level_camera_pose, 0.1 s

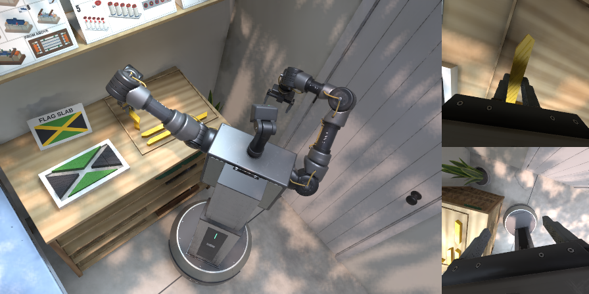R 517 1300 1095, 0 100 0, 93 0 -36, 110. L -225 1482 1104, 0 100 0, 70 0 72, 25. Base. Camera 1574, 15 84 53, 98 -17 0
R629825524500600500593500464110 L444871526500600500570500572025 B500500500

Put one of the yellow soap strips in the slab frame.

L437870518500600500581500559021
